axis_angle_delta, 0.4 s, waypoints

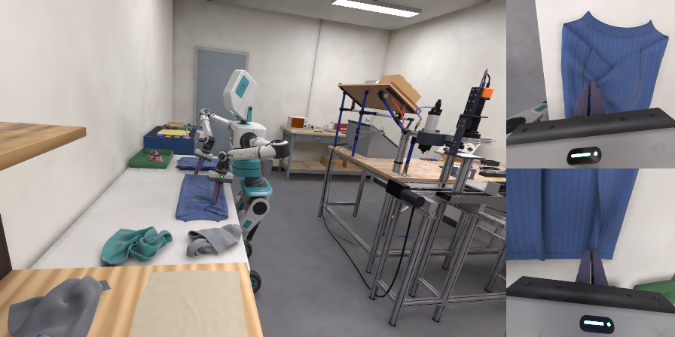R 374 -99 851, 34 0 -94, 94 -1 34, 4. L 254 418 862, 14 4 -99, 97 19 14, 4. Base. Camera 330 1712 1455, -19 -94 -29, -98 18 9

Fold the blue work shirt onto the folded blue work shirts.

right position: 0.0 0.0 0.0; gripper: 2.8
left rotation: -0.01 0.01 1.00 0.5; gripper: 3.2
base: 0.0 0.0 0.0
